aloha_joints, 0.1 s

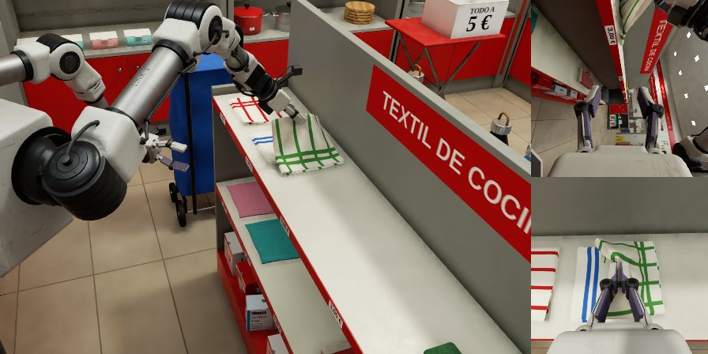R joints 117 -2 70 109 32 104, 783 -340 1013, 51 -49 -71, -69 -72 0, 4. L joints 93 -13 75 106 -83 99, 584 -74 910, 9 -99 -5, -13 -6 99, 60. Torso joints 712. Camera -372 -755 1686, 74 33 -59, 43 -90 3
[1.626, -0.220, 1.314, 1.852, -1.440, 1.731, 0.63, 2.036, -0.030, 1.228, 1.899, 0.550, 1.819, 0.04, 0.712]

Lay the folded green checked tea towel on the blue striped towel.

[1.625, -0.220, 1.313, 1.852, -1.441, 1.731, 0.63, 1.998, -0.060, 1.134, 1.995, 0.575, 1.735, 0.05, 0.712]
